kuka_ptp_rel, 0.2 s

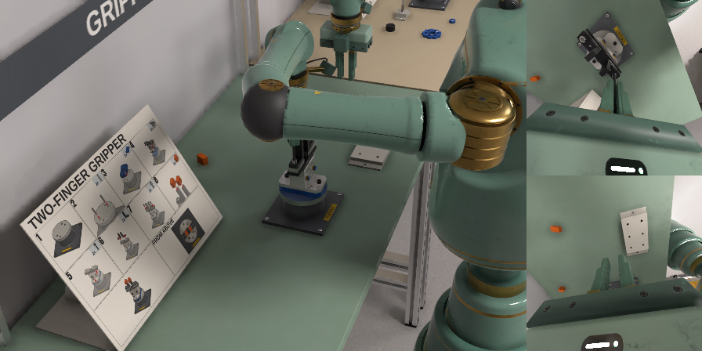R joints 106 57 -108 114 -117 96 -64, 422 -269 1046, -1 0 -100, -100 -1 1, 16. L joints 101 22 -97 103 126 -101 -30, 426 56 1066, 0 0 -100, -63 77 0, 4. Torso joints 392. Base. Camera -87 1283 1923, 35 -74 -58, -92 -39 -6

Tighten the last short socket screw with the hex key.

L: PTP_REL {A1 0.18, A2 0.00, A3 -0.21, A4 0.10, A5 0.01, A6 0.27, A7 1.07}
L: GRIP(0.0)
